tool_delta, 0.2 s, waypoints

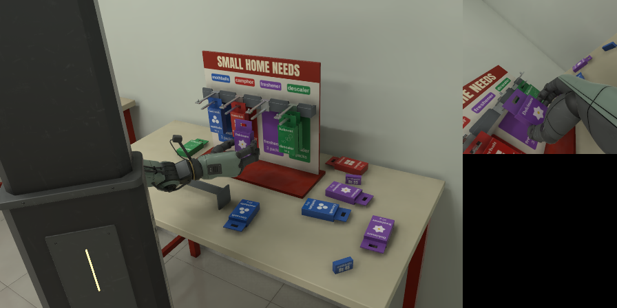R -16 598 1166, 52 3 85, 85 0 -52, 52, tips 20 19 149, 31 90 150, 8 90 150, -13 52 68. Base. Camera 1522, -4 47 88, 100 9 0

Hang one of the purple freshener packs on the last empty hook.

R503506512498503501485t501516498i499492499m499493498r500499500 B500500500
